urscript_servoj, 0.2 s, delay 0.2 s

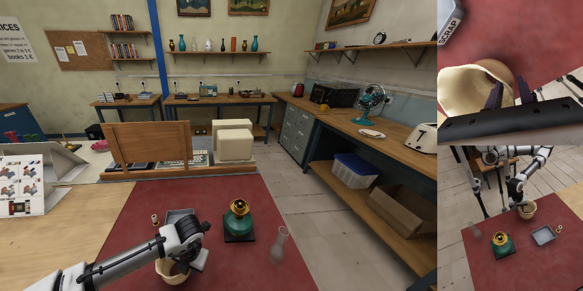R joints -81 87 101 145 -74 -90 -40, 528 60 887, 6 10 -99, -42 -90 -11, 30. Torso joints 683. Base. Camera 260 -10 1501, 87 -10 -49, -11 -99 0
servoj([-1.4115, 1.5181, 1.7608, 2.5342, -1.2866, -1.5690, -0.6968])
rq_move(185)
set_torso([0.683])
set_base([0.000, 0.000, 0.0000])

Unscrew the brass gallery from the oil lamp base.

servoj([-1.4097, 1.5387, 1.6880, 2.5543, -1.3573, -1.5974, -0.7086])
